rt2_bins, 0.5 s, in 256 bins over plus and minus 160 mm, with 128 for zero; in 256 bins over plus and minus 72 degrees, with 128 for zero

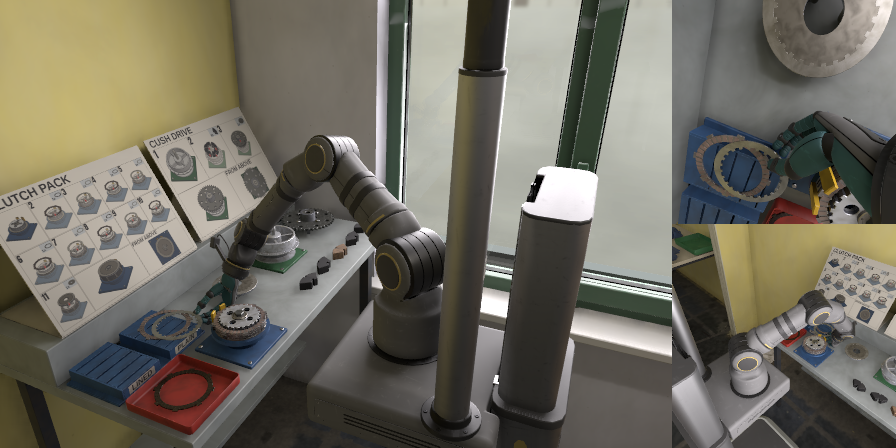R 559 -13 37, 41 84 -34, -15 -31 -94, 12, tips 13 27 105, 20 51 106, 6 52 106. Base. Camera -181 780 744, 40 -81 -42, -90 -43 -2

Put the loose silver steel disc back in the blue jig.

0 128 129 128 128 128 128 250 128 133 128 128 123 128 128 123 128 128 128 128
